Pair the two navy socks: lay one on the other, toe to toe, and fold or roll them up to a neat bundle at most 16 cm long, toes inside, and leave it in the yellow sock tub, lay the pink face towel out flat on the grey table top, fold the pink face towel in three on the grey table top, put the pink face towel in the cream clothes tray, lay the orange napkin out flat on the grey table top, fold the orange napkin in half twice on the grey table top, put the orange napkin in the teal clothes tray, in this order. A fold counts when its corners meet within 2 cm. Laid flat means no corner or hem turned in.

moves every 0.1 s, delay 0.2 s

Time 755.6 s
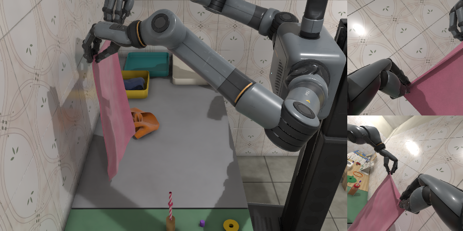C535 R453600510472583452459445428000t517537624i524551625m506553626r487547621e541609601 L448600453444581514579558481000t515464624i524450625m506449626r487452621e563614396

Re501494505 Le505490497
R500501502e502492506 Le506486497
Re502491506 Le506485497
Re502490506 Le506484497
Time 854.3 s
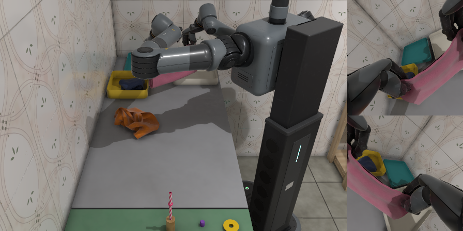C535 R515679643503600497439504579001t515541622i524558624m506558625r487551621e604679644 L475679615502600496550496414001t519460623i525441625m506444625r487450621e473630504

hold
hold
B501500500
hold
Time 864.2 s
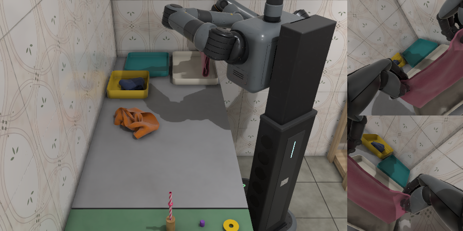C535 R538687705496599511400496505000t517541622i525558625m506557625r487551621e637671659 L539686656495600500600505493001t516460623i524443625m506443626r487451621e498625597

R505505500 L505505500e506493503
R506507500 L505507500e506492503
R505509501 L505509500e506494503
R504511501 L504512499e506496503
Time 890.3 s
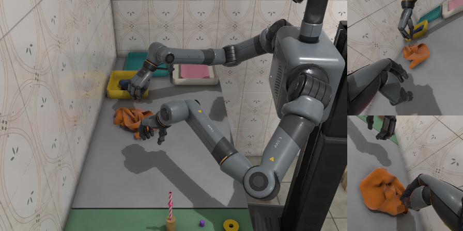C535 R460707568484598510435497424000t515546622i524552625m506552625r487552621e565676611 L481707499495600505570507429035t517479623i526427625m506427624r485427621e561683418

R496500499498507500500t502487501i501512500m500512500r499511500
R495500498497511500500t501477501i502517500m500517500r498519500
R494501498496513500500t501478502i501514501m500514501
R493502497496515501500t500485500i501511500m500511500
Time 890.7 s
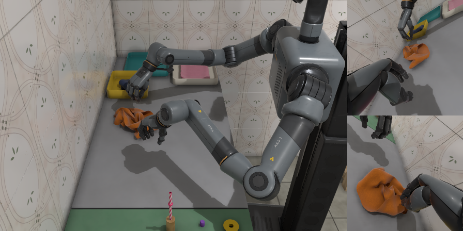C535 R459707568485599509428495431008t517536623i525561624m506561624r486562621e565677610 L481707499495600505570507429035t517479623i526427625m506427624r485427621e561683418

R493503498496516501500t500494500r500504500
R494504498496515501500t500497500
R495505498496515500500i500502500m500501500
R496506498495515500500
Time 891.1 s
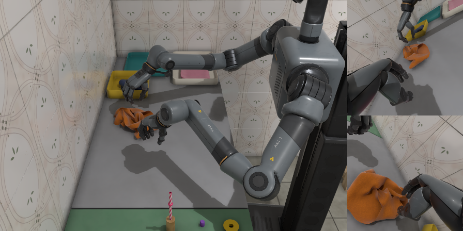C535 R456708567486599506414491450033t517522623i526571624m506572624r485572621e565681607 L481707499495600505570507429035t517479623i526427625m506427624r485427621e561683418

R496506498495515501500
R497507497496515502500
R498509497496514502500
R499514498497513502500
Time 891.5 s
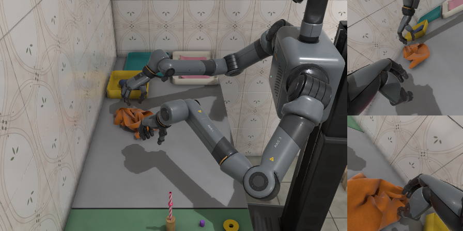C535 R454711566486599501405487471035t517521624i526572624m506572625r485572621e567685602 L481707499495600505570507429035t517479623i526427625m506427624r485427621e561683418

R499518499497511502500
R499519500498508501500
R500517500499504501500
R500514500
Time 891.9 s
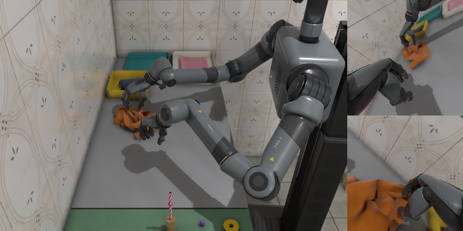C535 R453718565484599499402484487035t517521624i526572624m506572625r485572621e569690597 L481707499495600505570507429035t517479623i526427625m506427624r485427621e561683418

R500509500
hold
hold
hold
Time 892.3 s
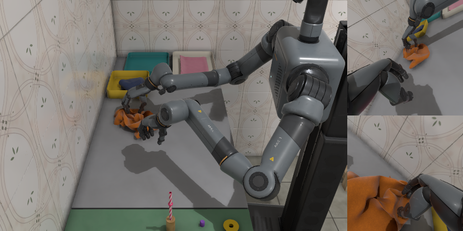C535 R453722565484599499402484488035t517521624i526572624m506572625r485572621e570691596 L481707499495600505570507429035t517479623i526427625m506427624r485427621e561683418

R500497499501498499500
R500493499502496498500
R500488499504493498500
R500486499506490497500
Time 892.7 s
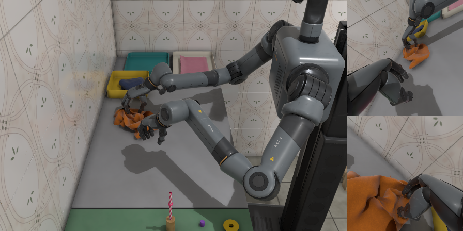C535 R453720565485599501402486484035t517521624i526572624m506572625r485572621e569690597 L481707499495600505570507429035t517479623i526427625m506427624r485427621e561683418

R499486498507487496500
R499488498507486495500
R500493498507486497500
R500496497508485498500
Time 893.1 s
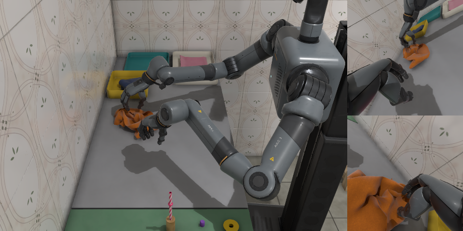C535 R453715565490599508406493467035t517521624i526572624m506572625r485572621e564684600 L481707499495600505570507429035t517479623i526427625m506427624r485427621e561683418

R501498496508485499500
R501498496507485499500
R501499496507485499500
R501499496507485500500
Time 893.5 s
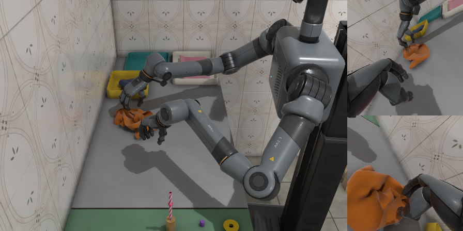C535 R453714563489598517415499447035t517521624i526572624m506572625r485572621e561680602 L481707499495600505570507429035t517479623i526427625m506427624r485427621e561683418

R502500496507485499500
R502499496507485499500
R502499496508485499500
R501499497508485499500
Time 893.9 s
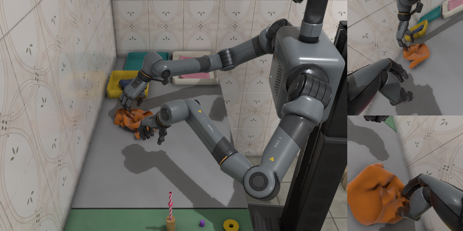C535 R454714562484595526432508427035t517521624i526572624m506572625r485572621e558676603 L481707499495600505570507429035t517479623i526427625m506427624r485427621e561683418

R501500498507485499500
R501500498507485500500
R501501499507485501500
R501501499507485502500
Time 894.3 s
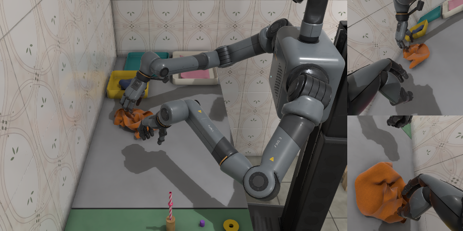C535 R454714561479593531447516416035t517521624i526572624m506572625r485572621e556673604 L481707499495600505570507429035t517479623i526427625m506427624r485427621e561683418

R501502500506486502500
R502504500505488502500
R501503500504491502500
R501502500502494502500
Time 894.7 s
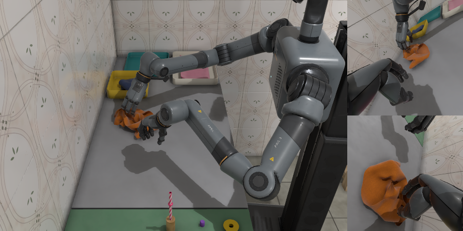C535 R455715561469589535465523409035t517521624i526572624m506572625r485572621e555671605 L481707499495600505570507429035t517479623i526427625m506427624r485427621e561683418

R500501500501497501500
hold
hold
hold
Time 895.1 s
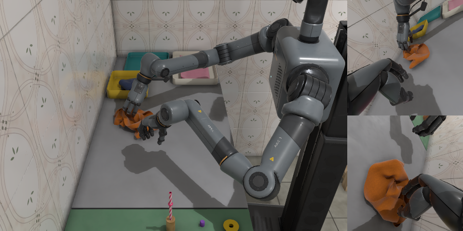C535 R455715561466587535470525408035t517521624i526572624m506572625r485572621e555671605 L481707499495600505570507429035t517479623i526427625m506427624r485427621e561683418

R499502500500500499500
R498505500
R496508501500499498500
R495509502499498497500
R495508502499498497500
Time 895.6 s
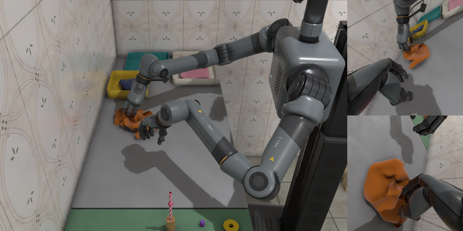C535 R454717561467588535471525408035t517521624i526572624m506572625r485572621e554671604 L481707499495600505570507429035t517479623i526427625m506427624r485427621e561683418

R497506503499499498500
R499504505
R499502508
R500501511
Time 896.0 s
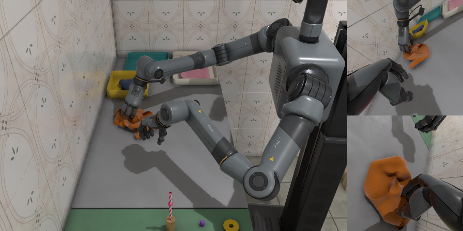C535 R452720562469589533474525407035t517521624i526572624m506572625r485572621e553670602 L481707499495600505570507429035t517479623i526427625m506427624r485427621e561683418

R501500512
R502499511
R502499511
R502498511
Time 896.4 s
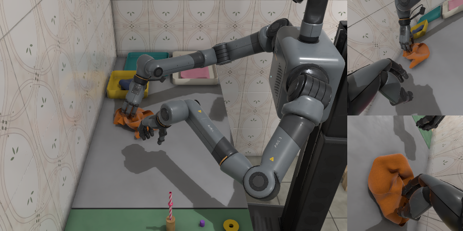C535 R452720567469589533474525407035t517521624i526572624m506572625r485572621e554670604 L481707499495600505570507429035t517479623i526427625m506427624r485427621e561683418

R502497510
R501496507
R501497505
hold
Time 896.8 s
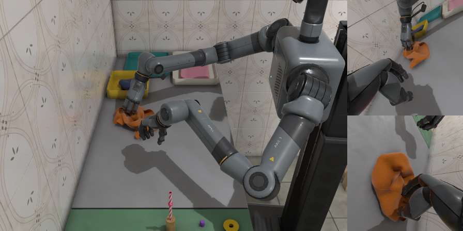C535 R453719571469589533473525407035t517521624i526572624m506572625r485572621e555670607 L481707499495600505570507429035t517479623i526427625m506427624r485427621e561683418

hold
hold
R500496499t500497500i500503500m500503500r500503500
R501491498t500495500i500505500m500505500r500505500
R503485496499499502500
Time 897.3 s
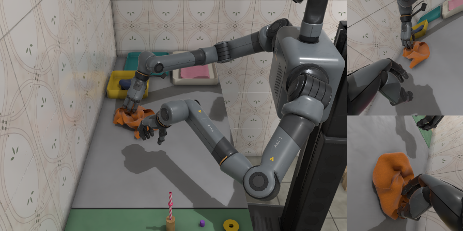C535 R453719572470589533473525407036t517521624i526573624m506573625r485573621e555669607 L481707499495600505570507429035t517479623i526427625m506427624r485427621e561683418

R505483495498499503500
R508487497498500503500t500499500
R510494498498500503500
R515499499497499503500
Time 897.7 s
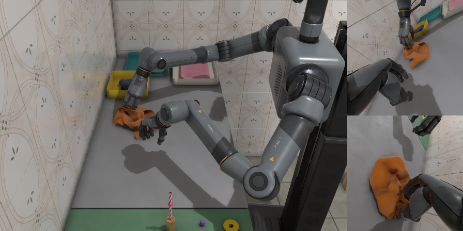C535 R455712570466589531473522406044t517517624i526577624m506577625r485577621e557669610 L481707499495600505570507429035t517479623i526427625m506427624r485427621e561683418

R519501501496499504500
R522504502496500505500
R523506502496500505500e527507517
R523508501497499504500
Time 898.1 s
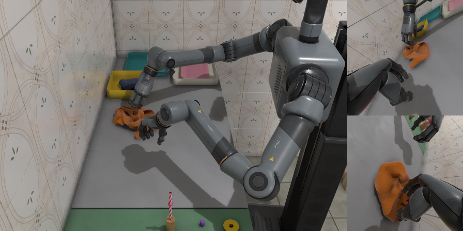C535 R464713570459588525473515405044t517516624i526577624m506577625r485577621e566673616 L481707499495600505570507429035t517479623i526427625m506427624r485427621e561683418

R520509500497499504500
R514511500497499504500
R507513501498500503500
R503517501
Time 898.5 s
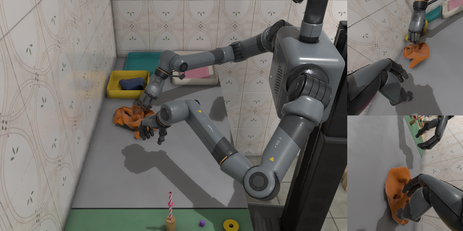C535 R471716570454586521473509404044t517516624i526577624m506577625r485577621e577676621 L481707499495600505570507429035t517479623i526427625m506427624r485427621e561683418

R501521500499500500500
R500518502
R501513505
R502508507
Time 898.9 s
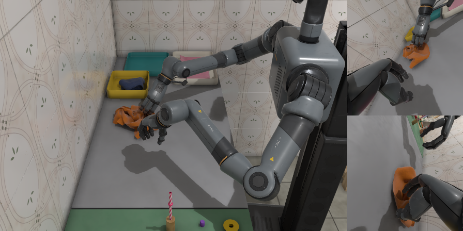C535 R471725571453586520473508404044t517516624i526577624m506577625r485577621e579678620 L481707499495600505570507429035t517479623i526427625m506427624r485427621e561683418

R502504508
R501501506
hold
hold
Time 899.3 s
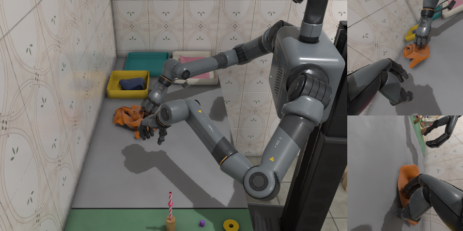C535 R472726574453586520473508404044t517516624i526577624m506577625r485577621e580678621 L481707499495600505570507429035t517479623i526427625m506427624r485427621e561683418

hold
R499501502497503498500t500504500i500497500m500497500r500496500
R498501504494505495500i500498500m500499500r501494500
R498501505493506494500t501512498i500494499m500497499
R498500504493506495500t500501500i500500501m500499500r500499500
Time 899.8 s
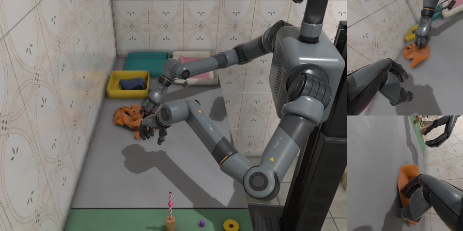C535 R472727574456588519470505405042t517518624i526576624m506576625r485575621e580678621 L481707499495600505570507429035t517479623i526427625m506427624r485427621e561683418

R499501504493507495500t501507499i500496500m500497500r500497500
R499501504494506495500t500496501i500500501m500499501r500501500
R499501503496504496500m500499500
Ri500501500r500502500
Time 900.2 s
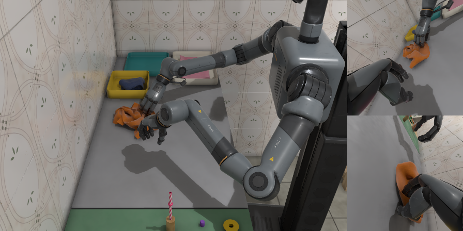C535 R471727576466593513461498408032t517525623i526572625m506573624r485571621e579678620 L481707499495600505570507429035t517479623i526427625m506427624r485427621e561683418

R500500500500500500500
hold
R501500500
R501500499t500506500i500495500m500495500r500495500
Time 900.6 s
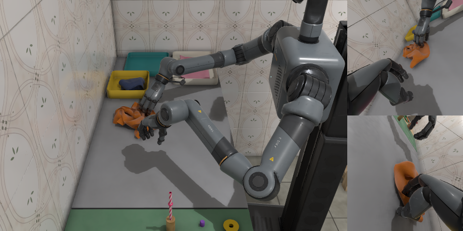C535 R471727576467594512460497409036t517521624i526573625m506573624r485573621e579678620 L481707499495600505570507429035t517479623i526427625m506427624r485427621e561683418

R500500498
R499500498i500495500r500495500
R499500498t500505500i499495500m500495500r500495500
R499500497t500504500i500495500m500495500r500495500
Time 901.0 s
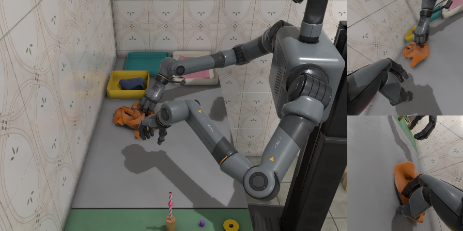C535 R471727576467594512460497409025t517526624i525568625m506568624r486568621e579678620 L481707499495600505570507429035t517479623i526427625m506427624r485427621e561683418

R499500497t500504500i499495500m500495500r500495500
R499500498t500505500i499494500m500495500r500494500
Rt500505500i499494500m500495500r500494500
Rt500505500i499494500m500495500r501494500
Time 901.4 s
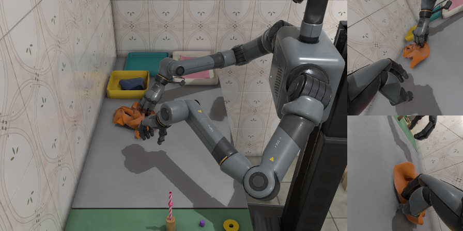C535 R471727575467594512460497409015t517531624i525562625m506563624r486562621e578679619 L481707499495600505570507429035t517479623i526427625m506427624r485427621e561683418

Rt500505500i499494500m500495500r501494500
Rt500505500i499494500m500495500r501494500
R500500500t500505500i499493500m500495500r501494500
Rt500506500i499493499m500495500r501494499
